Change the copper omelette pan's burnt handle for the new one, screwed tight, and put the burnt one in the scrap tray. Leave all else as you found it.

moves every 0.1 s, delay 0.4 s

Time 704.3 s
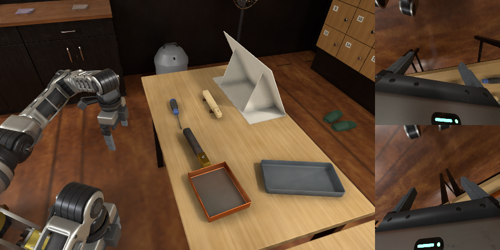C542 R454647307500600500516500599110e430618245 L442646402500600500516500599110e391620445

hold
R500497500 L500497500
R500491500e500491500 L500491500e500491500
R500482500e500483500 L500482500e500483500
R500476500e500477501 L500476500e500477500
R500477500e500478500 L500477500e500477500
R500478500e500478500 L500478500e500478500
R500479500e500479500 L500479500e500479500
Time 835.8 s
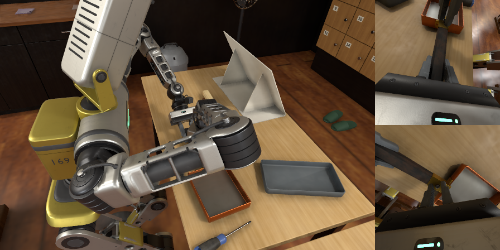C542 R515667397500600500592500461018e522581332 L505673424530557424407500464029e450599508

hold
hold
hold
hold
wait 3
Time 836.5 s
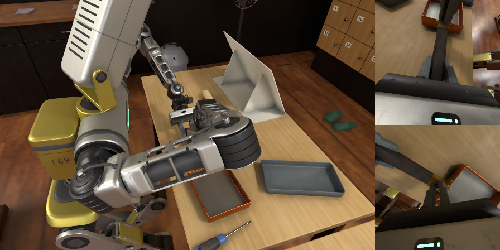C542 R515667397500600501592500461010e522581332 L505673424530557424407500464029e450599508

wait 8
R500500499500494500500
R500500499500478500500
R500500499499465500500
R500500500499461500500
R500500500500460500500
R500500500500460500500
R500500500500460500500
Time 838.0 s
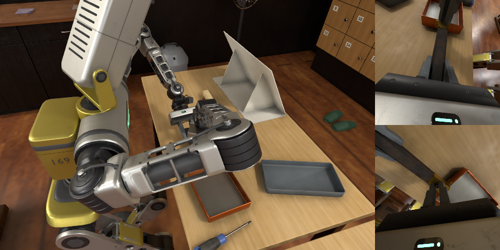C542 R515667397500600501598500481010e523582332 L505673424530557424407500464029e450599508

R500500500500460501500
R500500499500460501500
R500500499500460500500
R500500499500460500500
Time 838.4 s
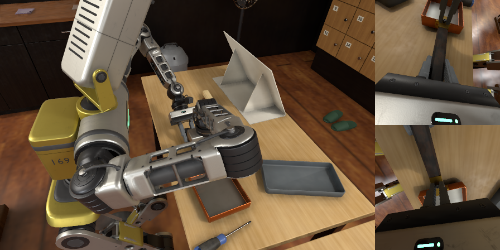C542 R515667397500600500592500539010e524586331 L505673424530557424407500464029e450599508

R500500500500460500500
R500500500500460500500
R500500500500460500500
R500500500500460500500
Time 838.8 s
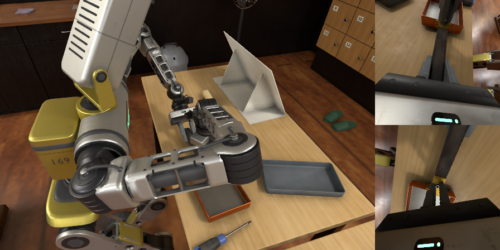C542 R515667397500600500554501584010e525589330 L505673424530557424407500464029e450599508

R500500500500460500500
R500500500500460500500
R500500500500461500500
R500500500500461500500
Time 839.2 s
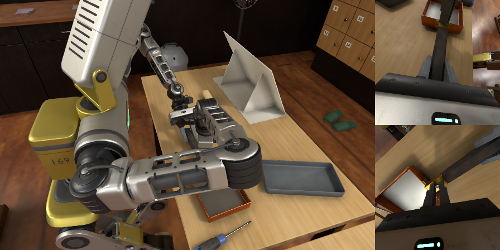C542 R515667397500600499497500600010e526592329 L505673424530557424407500464029e450599508

R500500500500460500500
R500500500500460501500
R500500500500466501500
R500500500500481500500
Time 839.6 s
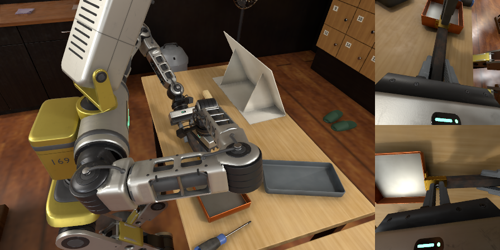C542 R515667397500600499442500581010e526594328 L505673424530557424407500464029e450599508

hold
hold
R500500500500500500500
hold
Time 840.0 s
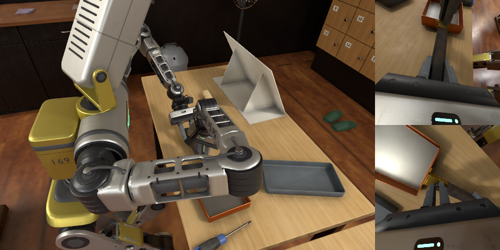C542 R515667397500600499409500541010e527597328 L505673424530557424407500464029e450599508

R500499500
hold
R500500500
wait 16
R500500500500500500508
hold
hold
hold
hold
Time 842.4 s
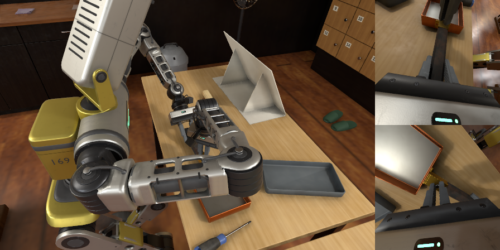C542 R515667397500600499408500539010e527597328 L505673424530557424407500464029e450599508

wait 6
R500500500500504500500
R500500500500515500500
R500500500500526500500
R500500500500531500500
R500500500500531500500
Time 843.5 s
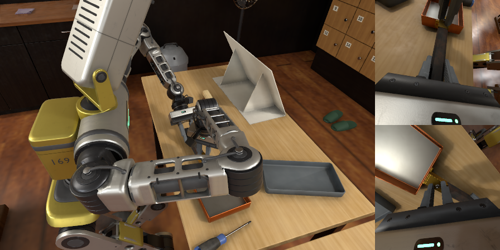C542 R515667397500600499408500540018e527597328 L505673424530557424407500464029e450599508

R500500500500531500500
R500500500500531500500
R500500500500531500500
R499500500500531500500
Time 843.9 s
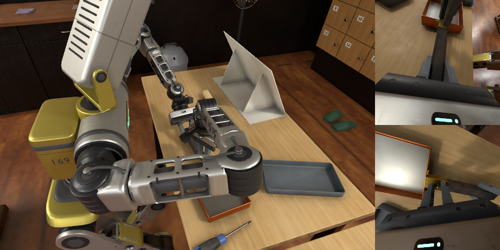C542 R516667397500600500430500571018e527596328 L505673424530557424407500464029e450599508

R499500500500531500500
R500500500500531500500
R500500501500531500500
R500500501500531500500
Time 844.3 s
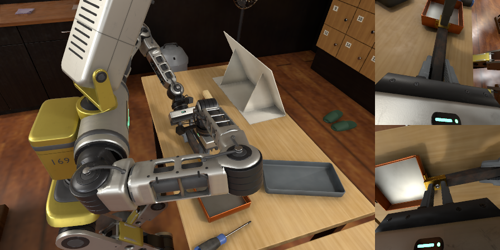C542 R516667397500600500469500595018e527596328 L505673424530557424407500464029e450599508

R501500500500531500500
R501500499500530500500
R500500499500531500500
R500500500500531500500
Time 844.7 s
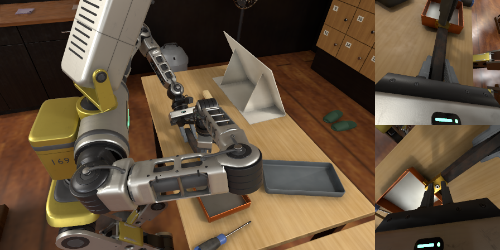C542 R515667397499600500509500600018e526595328 L505673424530557424407500464029e450599508

R500500500500531500500
R500500500500531500500
R500500500500531500500
R500500500500531500500
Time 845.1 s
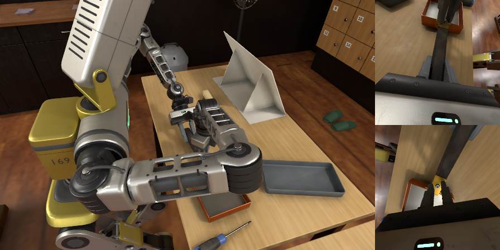C542 R515667397499600500558500582018e526594328 L505673424530557424407500464029e450599508

R499500501500531500500
R499500501500530500500
R500500500500530500500
R500500500500531500500
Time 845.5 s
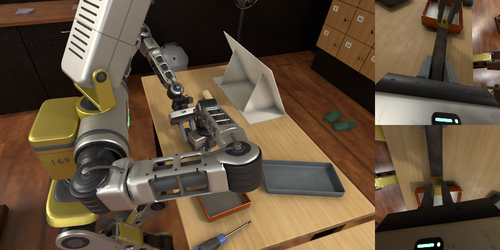C542 R516667397499600500585500552018e526593328 L505673424530557424407500464029e450599508

R500500500500531500500
R500500500500531500500
R500500500500527500500
R500500500500516500500
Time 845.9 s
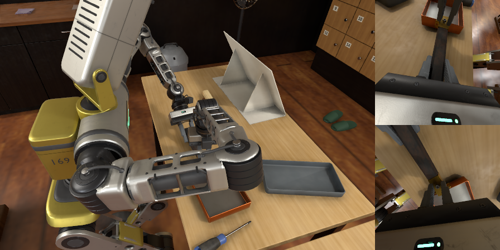C542 R515667397499600501600501503018e526592328 L505673424530557424407500464029e450599508

hold
hold
hold
R500500499
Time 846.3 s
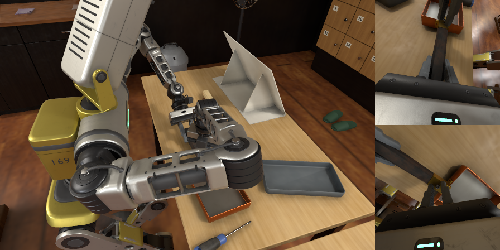C542 R515667397500600501593501462018e526591329 L505673424530557424407500464029e450599508

hold
hold
R500500500500500500494
hold
R500500500500500500496
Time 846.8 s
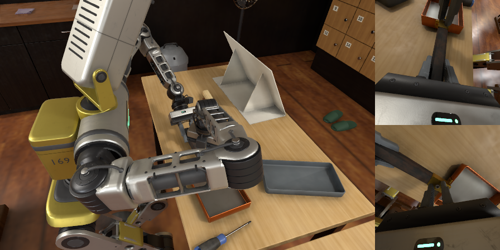C542 R515667397500600501592501461018e526591329 L505673424530557424407500464029e450599508

hold
hold
hold
R500500500500500500497
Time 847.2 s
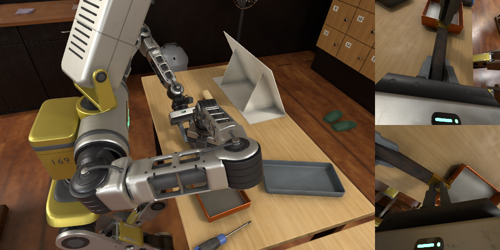C542 R515667397500600501592501461012e526591328 L505673424530557424407500464029e450599508

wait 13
R500500500500495500500
R500500500500480500500
R500500500500466500500
R500500500500461500500
R500500500500460500500
R500500500500460500500
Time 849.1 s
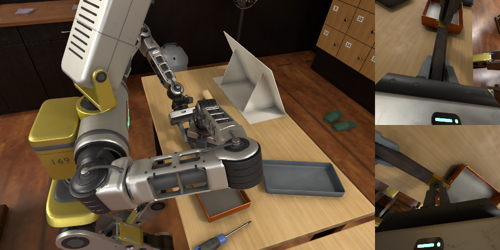C542 R515667397500600501593501463010e526591328 L505673424530557424407500464029e450599508

R500500500500460500500
R500500500500460500500
R500500500500460500500
R500500501500460500500
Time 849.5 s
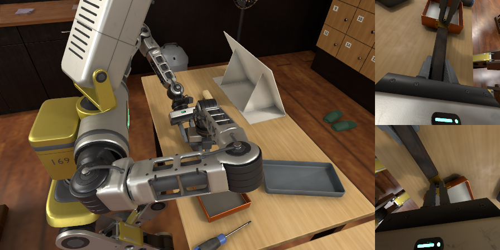C542 R515667397499600500599500517010e526594328 L505673424530557424407500464029e450599508

R500500501500460500500
R500500500500460500500
R500500500500460500500
R500500500500460500500
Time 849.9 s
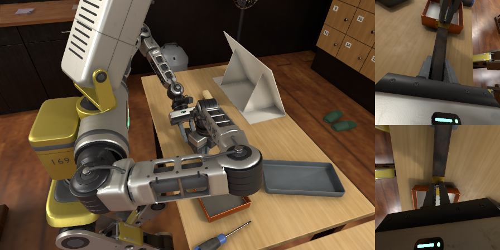C542 R515667397499600500572500569010e527596328 L505673424530557424407500464029e450599508

R500500500500460500500
R500500500500461500500
R500500500500461500500
R500500500500460500500
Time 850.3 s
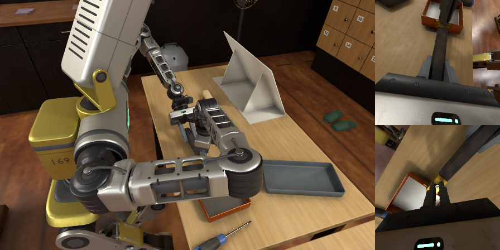C542 R515667397500600500520500598010e527598328 L505673424530557424407500464029e450599508

R500500500500460500500
R500500500500460500500
R500500500500460500500
R500500500500465500500
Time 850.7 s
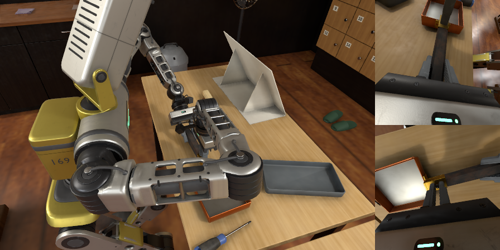C542 R515667397500600500469500595010e527599327 L505673424530557424407500464029e450599508

R500500500500480500500
hold
hold
R500500500500500500500
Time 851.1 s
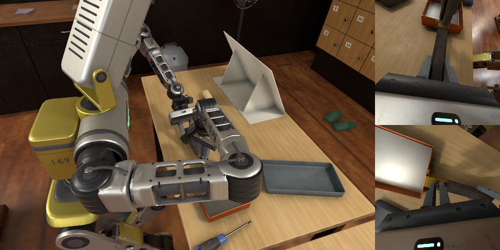C542 R515667397500600500416500555010e527601327 L505673424530557424407500464029e450599508

hold
R500499500
hold
R500499500
R500499500
hold
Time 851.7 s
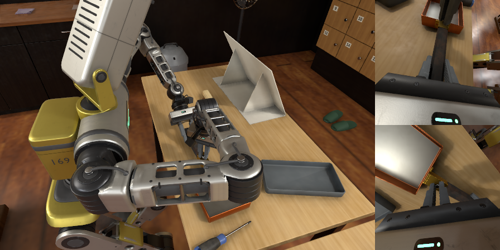C542 R516667397500600500408500539010e527601327 L505673424530557424407500464029e450599508

R500499500
R500499500
R500499500
R500499500
R500498500
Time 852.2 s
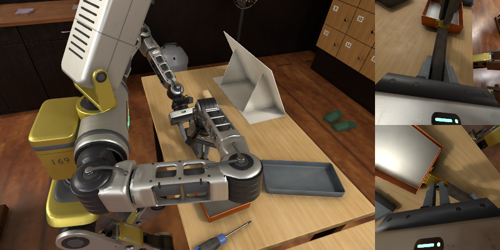C542 R515667397500600500408500539010e527601327 L505673424530557424407500464029e450599508

hold
hold
hold
hold
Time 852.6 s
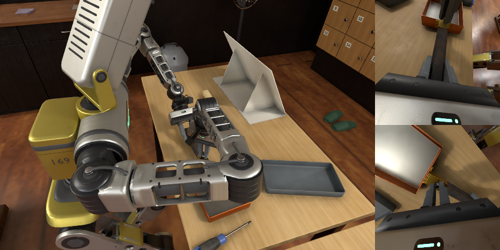C542 R515666397500600500408500539010e527601327 L505673424530557424407500464029e450599508

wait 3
R500498500
R500497500
R500496500
R500495500
R500495500
R500495500
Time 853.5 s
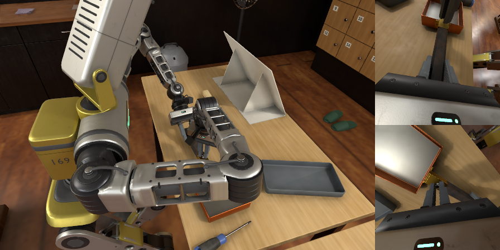C542 R515666397500600500408500539010e527600327 L505673424530557424407500464029e450599508

R500495500
R500495500
R500495500
R500494500
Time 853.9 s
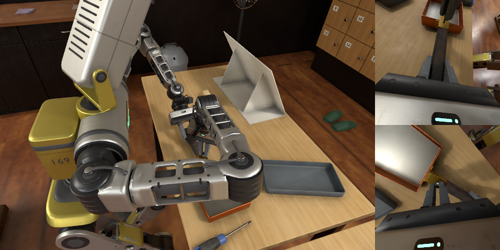C542 R515664397500600500408500539010e527599327 L505673424530557424407500464029e450599508

R500494500
R500495500
R500495500
R500495500
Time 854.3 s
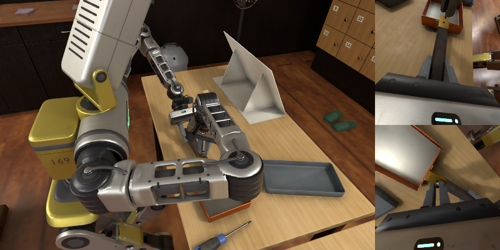C542 R515662397500600500408500539010e527598327 L505673424530557424407500464029e450599508

R500497500
R500498500
hold
hold
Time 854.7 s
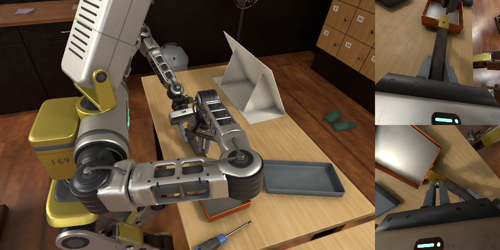C542 R515659397500600500408500539010e527597327 L505673424530557424407500464029e450599508

hold
hold
L499500501
L499500503
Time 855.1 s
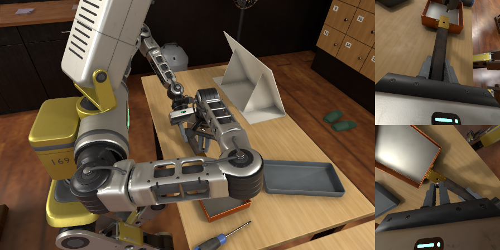C542 R515658397500600500408500539010e527597326 L505673424530557424407500464029e450599508

L499500503
L499500503
L499500503
L499500504
L499500503
L499500503
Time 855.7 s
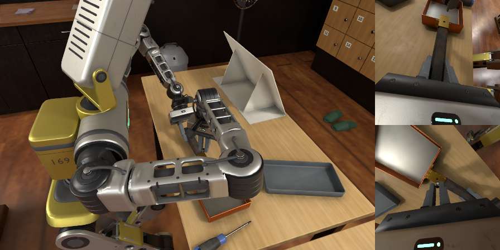C542 R515658397500600500408500539010e527597327 L505673425530557424407500464029e449599509

L499500502
hold
hold
R502500493 L499500503
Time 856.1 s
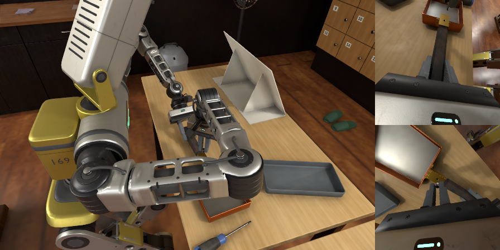C542 R515658397500600500408500539010e527597327 L504673426530557424407500464029e447599509

R504499485 L497500506
R507499477 L497500508
R508498472 L496500510
R508498469 L496500511
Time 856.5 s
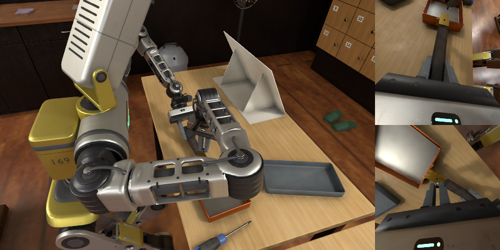C542 R515658397500600500408500539010e527597327 L504674426530557424407500464029e446599509

R508498469 L496500511
R509498469 L496500510
R509498469 L496500510
R508499469e489498470 L496500510
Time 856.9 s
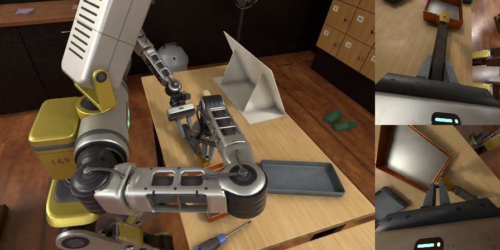C542 R518657387500600500408500539010e526597317 L503674430530557424407500464029e442600510

R508499469 L496499510
R508499469 L496497510
R509499469 L497493509
R508499469 L498487505
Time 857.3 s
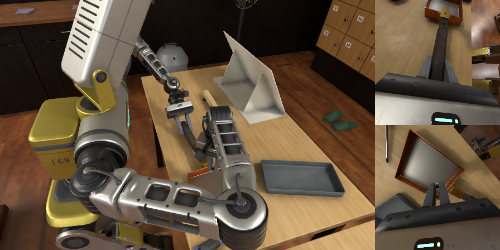C542 R522657373500600500408500539010e523598303 L501674435530557424407500464029e436601510

R508498469 L499481503
R508498469 L499474502
R508498471 L499469501
R506499477 L500472500
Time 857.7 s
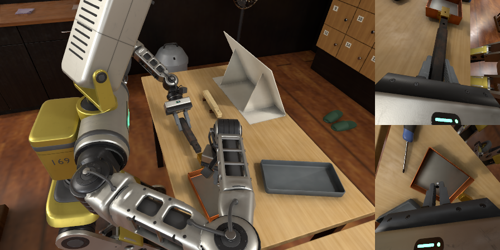C542 R525656361500600500408500539010e517598290 L500672439530557424407500464029e429603510

R504499484 L500480500
R502500492 L500489500
R501500498
hold
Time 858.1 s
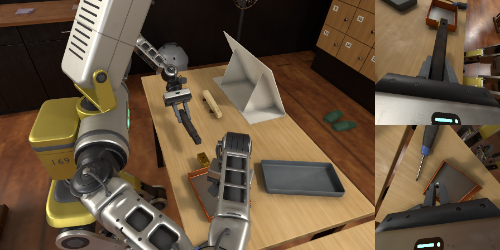C542 R529655347500600500408500539010e509600278 L499660440530557424407500464029e428591508

hold
hold
Le497507502
Le493514503
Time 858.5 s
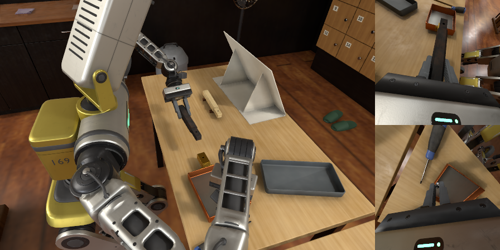C542 R530655344500600500408500539010e506601275 L499656440530557424407500464029e426587507

Le491517503
Le492518503
Le493516502
Re500497500 Le494514502
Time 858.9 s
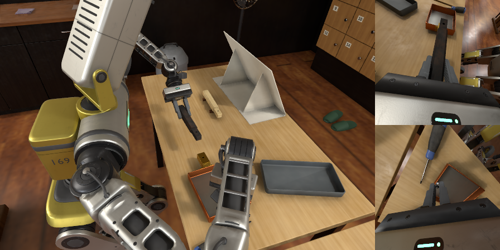C542 R530655344500600500408500539010e507600276 L499656440530557424407500464029e426588507

Le495513501
Le496511501
Le496511500
hold
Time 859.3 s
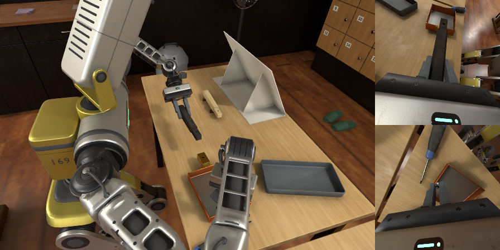C542 R530655344500600500408500539010e507600276 L499656440530557424407500464029e422595509

Le497508500
hold
Le497508500
Re500496500
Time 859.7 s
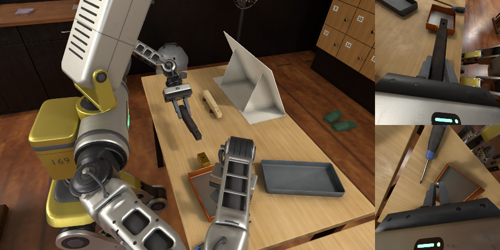C542 R530656344500600500408500539010e507600276 L499656440530557424407500464029e420601509

Le498507500
Re500497500
Le497510500
Re500497500
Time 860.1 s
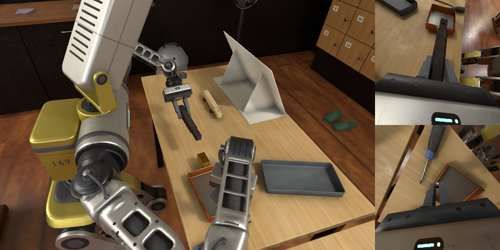C542 R530656344500600500408500539010e507601276 L499656440530557424407500464029e419603509

Le497510500
Re500497500
Le498509500
Re501496500
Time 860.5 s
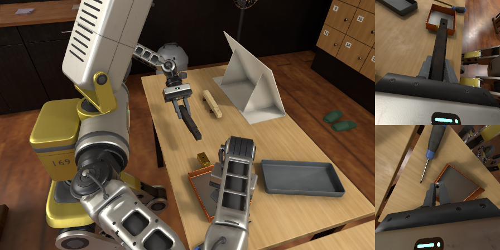C542 R529656344500600500408500539010e506600276 L499656440530557424407500464029e419605509

Le497510500
Re501496500
Le497511499
Re501496500
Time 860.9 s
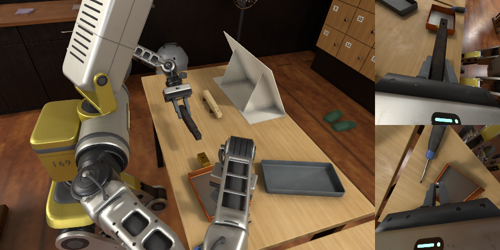C542 R530656344500600500408500539010e506600276 L499656440530557424407500464029e418607509

Le497513499
Re501496500
Le497511499
Re501497500
